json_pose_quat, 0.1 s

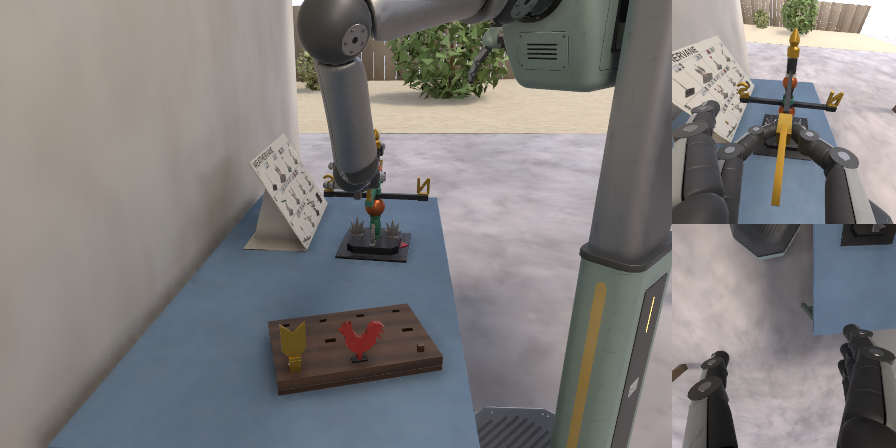R 459 -371 453, 0 0 -100, 76 65 0, 126, tips 0 -75 145, 23 74 147, 0 74 147, -23 74 147. L 411 238 273, 62 -72 -31, -76 -65 -1, 9, tips 0 15 145, 23 -78 145, 0 -12 146, -23 -89 140. Base. Camera -438 1051 609, 71 -60 -36, -65 -76 -2
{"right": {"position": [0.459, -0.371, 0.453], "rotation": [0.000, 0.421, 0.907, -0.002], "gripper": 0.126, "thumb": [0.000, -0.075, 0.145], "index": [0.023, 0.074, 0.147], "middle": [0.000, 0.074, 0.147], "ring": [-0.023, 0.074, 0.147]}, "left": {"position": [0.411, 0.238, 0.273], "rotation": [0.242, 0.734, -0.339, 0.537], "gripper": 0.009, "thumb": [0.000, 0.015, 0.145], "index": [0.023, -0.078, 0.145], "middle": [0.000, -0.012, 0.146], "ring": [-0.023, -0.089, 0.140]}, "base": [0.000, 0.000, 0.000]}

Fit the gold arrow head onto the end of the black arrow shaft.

{"right": {"position": [0.460, -0.371, 0.453]}, "left": {"position": [0.411, 0.237, 0.273], "gripper": 0.000, "thumb": [0.000, -0.003, 0.136], "middle": [0.000, 0.015, 0.132]}}
